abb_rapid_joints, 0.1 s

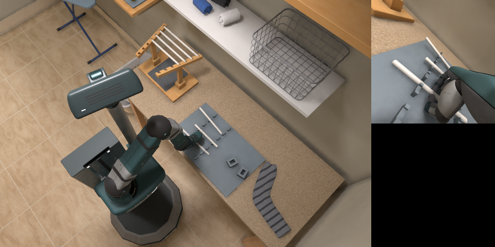R joints -89 43 128 -28 0, 51 466 4, 0 0 -100, 1 100 0, 1, tips 18 34 106, 19 57 107, 6 44 65. Torso joints 713. Base. Camera 466 78 1531, -32 25 -91, 66 75 -3
MoveAbsJ [-89.2,43.4,127.6,-28.0,-0.3], vmax, fine, tool0;
g_MoveTo 1.3;
Set_thumb [17.6,34.4,105.8];
Set_index [18.6,57.0,107.0];
Set_middle [6.3,44.4,65.0];
Set_torso [712.9];
Set_base [0.0,0.0,0.0];

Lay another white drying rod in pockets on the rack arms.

MoveAbsJ [-89.2,42.5,127.9,-27.5,-0.3], vmax, fine, tool0;
g_MoveTo 0.0;
Set_thumb [17.6,35.6,105.0];
Set_index [18.5,54.7,105.7];
Set_middle [6.3,44.4,64.9];
